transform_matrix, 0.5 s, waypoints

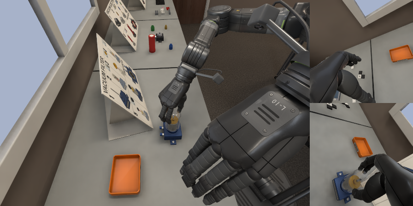R 510 -271 974, 0 0 -100, 94 34 0, 49, tips 15 15 125, 24 79 126, 6 79 125, -10 42 56, -22 42 51. L 583 -15 1200, 0 0 -100, -100 0 0, 96, tips 15 12 123, 21 -106 124, 4 -106 125, -13 -107 122, -28 -104 102. Camera 716 47 1457, -26 -62 -74, -91 42 -3
right matrix: -0.341 0.940 0.002 0.510 0.940 0.341 0.003 -0.271 0.002 0.003 -1.000 0.974; gripper: 0.049; thumb: 0.015 0.015 0.125; index: 0.024 0.079 0.126; middle: 0.006 0.079 0.125; ring: -0.010 0.042 0.056; little: -0.022 0.042 0.051
left matrix: 0.000 -1.000 0.001 0.583 -1.000 0.000 0.002 -0.015 -0.002 -0.001 -1.000 1.200; gripper: 0.096; thumb: 0.015 0.012 0.123; index: 0.021 -0.106 0.124; middle: 0.004 -0.106 0.125; ring: -0.013 -0.107 0.122; little: -0.028 -0.104 0.102

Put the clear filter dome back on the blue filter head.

right matrix: -0.340 0.940 0.002 0.510 0.940 0.340 0.004 -0.272 0.003 0.003 -1.000 0.968; gripper: 0.034; thumb: 0.016 0.036 0.121; index: 0.023 0.068 0.124; middle: 0.006 0.069 0.123; ring: -0.011 0.042 0.056
